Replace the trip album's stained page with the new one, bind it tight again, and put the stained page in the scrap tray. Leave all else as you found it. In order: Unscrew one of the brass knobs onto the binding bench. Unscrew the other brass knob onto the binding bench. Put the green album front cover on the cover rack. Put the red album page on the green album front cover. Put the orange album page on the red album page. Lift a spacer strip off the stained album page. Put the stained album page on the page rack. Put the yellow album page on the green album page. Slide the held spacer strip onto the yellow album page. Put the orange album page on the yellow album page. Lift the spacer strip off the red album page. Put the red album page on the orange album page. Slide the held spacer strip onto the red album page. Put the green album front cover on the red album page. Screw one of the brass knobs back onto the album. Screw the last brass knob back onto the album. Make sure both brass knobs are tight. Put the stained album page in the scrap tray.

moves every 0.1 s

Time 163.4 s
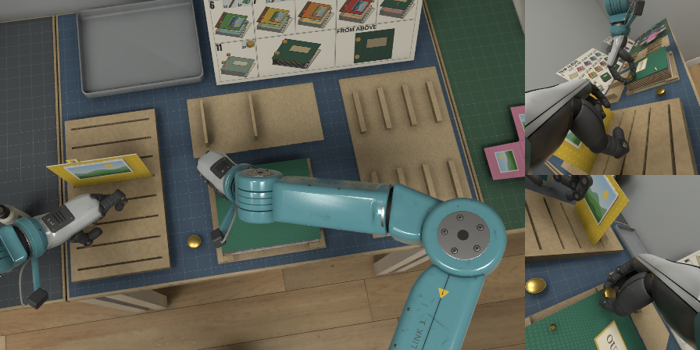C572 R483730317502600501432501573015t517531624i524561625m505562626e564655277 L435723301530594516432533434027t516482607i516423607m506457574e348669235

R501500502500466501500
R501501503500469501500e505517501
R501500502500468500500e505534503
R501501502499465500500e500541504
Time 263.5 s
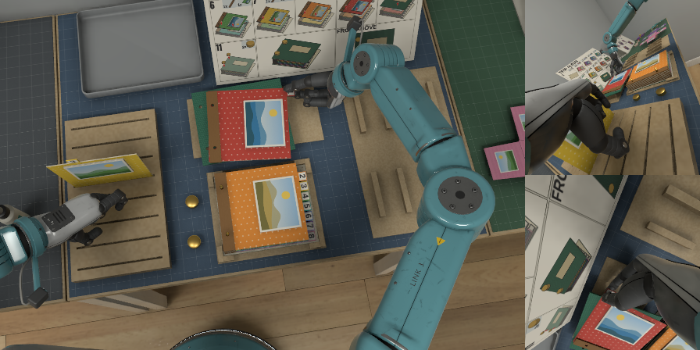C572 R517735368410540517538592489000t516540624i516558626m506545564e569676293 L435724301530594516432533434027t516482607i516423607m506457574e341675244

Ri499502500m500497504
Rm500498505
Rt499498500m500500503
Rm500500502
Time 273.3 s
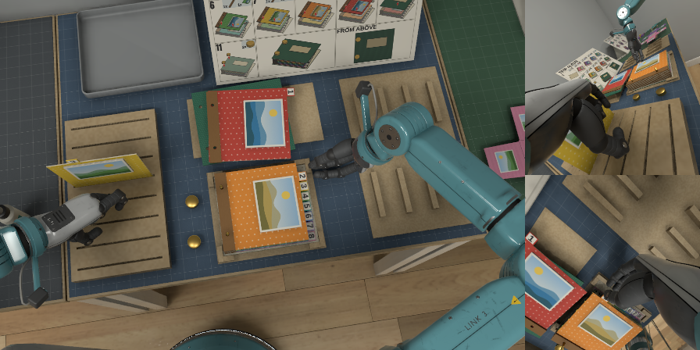C572 R526730327414550491550586505009t517547622i521571625m504572626e594670268 L435724301530594516432533434027t516482607i516423607m506457574e341675244

R494508499500495500500
R495506499500497500500
R496504500500498500500
hold
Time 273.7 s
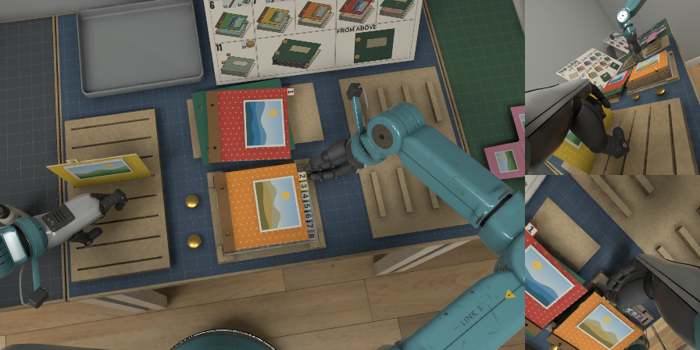C572 R524732326415550487550586507009t517547622i521571625m504572626e592671270 L435724301530594516432533434027t516482607i516423607m506457574e341675244

hold
hold
R499500500
R497500500
R495500500
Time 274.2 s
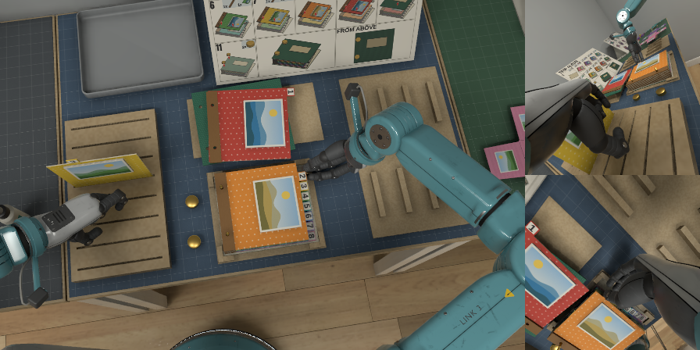C572 R524732326415550487550586507009t517547622i521571625m504572626e592671271 L435724301530594516432533434027t516482607i516423607m506457574e341675244

R493500500
R493500500
R493500500501500500500
R494500499
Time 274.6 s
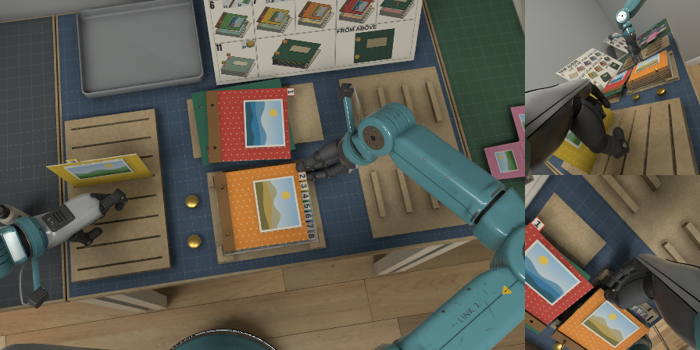C572 R521732326415550487550586508009t517547622i521571625m504572626e591671272 L435724301530594516432533434027t516482607i516423607m506457574e341675244

R496500499
R498500500
hold
R500499500
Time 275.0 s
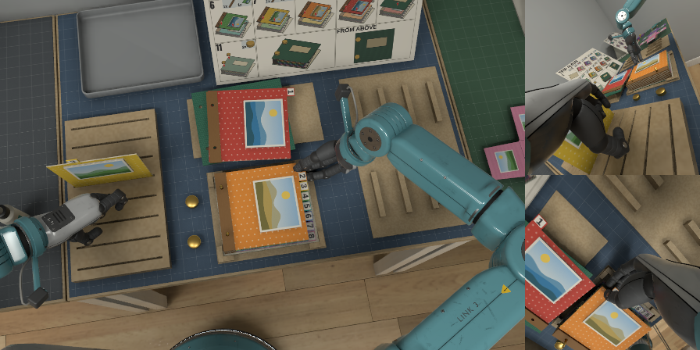C572 R520732326415550487550586508009t517547622i521571625m504572626e591671272 L435724301530594516432533434027t516482607i516423607m506457574e341675244

R500498500
R500495500
R499493500
R499492500
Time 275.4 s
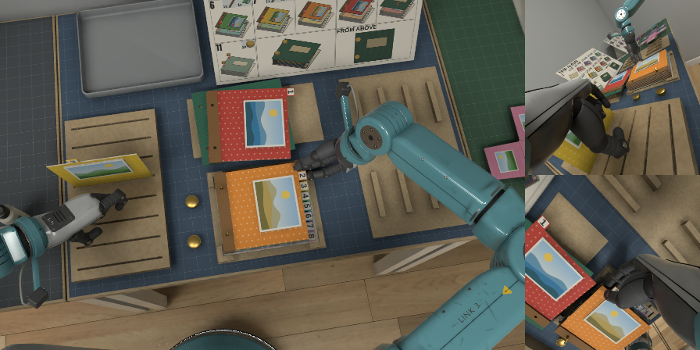C572 R520730326415550487550586508009t517547622i521571625m504572626e591671272 L435724301530594516432533434027t516482607i516423607m506457574e341675244

R498492499
R496492499
R494493499
R493495498
